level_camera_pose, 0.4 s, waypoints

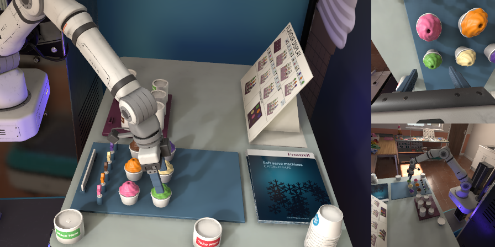R -20 756 830, 26 97 -1, 4 -1 100, 74. Camera 853, 3 57 82, 100 -6 0
R495689457526597499504499600074

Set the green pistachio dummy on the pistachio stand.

R495703457
